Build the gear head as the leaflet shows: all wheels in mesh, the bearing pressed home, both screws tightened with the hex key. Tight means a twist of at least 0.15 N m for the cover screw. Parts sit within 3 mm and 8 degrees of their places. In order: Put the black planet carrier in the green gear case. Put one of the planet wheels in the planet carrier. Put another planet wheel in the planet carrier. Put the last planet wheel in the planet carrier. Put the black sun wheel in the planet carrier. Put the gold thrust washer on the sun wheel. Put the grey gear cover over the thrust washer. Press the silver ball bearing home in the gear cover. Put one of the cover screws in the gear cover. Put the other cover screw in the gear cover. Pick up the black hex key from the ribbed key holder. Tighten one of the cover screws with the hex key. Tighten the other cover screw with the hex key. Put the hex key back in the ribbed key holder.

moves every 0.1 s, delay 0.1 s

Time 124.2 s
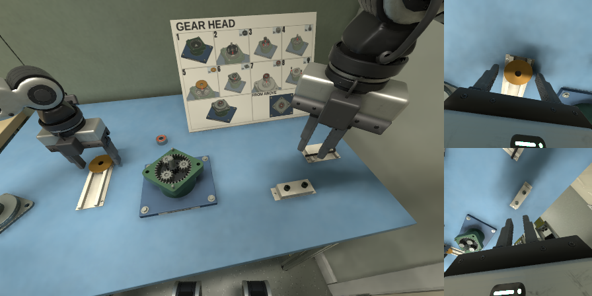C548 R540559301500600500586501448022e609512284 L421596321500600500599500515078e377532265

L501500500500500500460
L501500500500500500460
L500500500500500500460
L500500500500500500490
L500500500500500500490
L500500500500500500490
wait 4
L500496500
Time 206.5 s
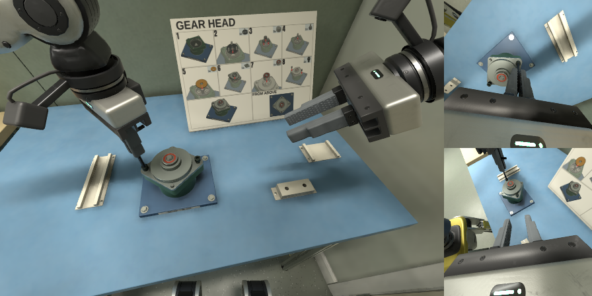C548 R527548305424564511515501599030e626512254 L461563305500600500418500557006e392516284

L500498500500456500500e500493498
L499500501500449500500e500492498
L499499500500447500500e500493498
L499500500500447500500e500494498
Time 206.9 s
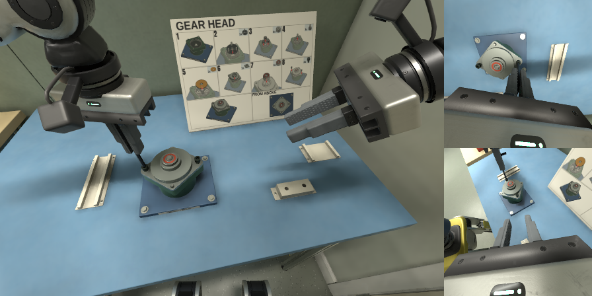C548 R527549305424564511515501599030e626513254 L460564306500600500402500482006e392514283

L499501500500447500500e501495498
L499500500500447500500e500495498
L499500499500448500500e500494498
L500500499499448500500e500494498
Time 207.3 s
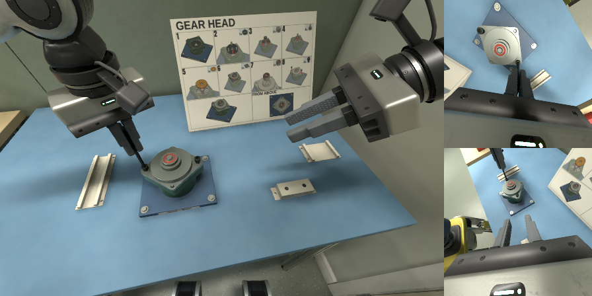C548 R527549305424564511515501599030e626513254 L460564305500600501437501422006e392511282

L500500500499447500500e501494498
L500500500500447500500e500494497
L500500499500447500500e500494498
L500501499500447500500e501494498
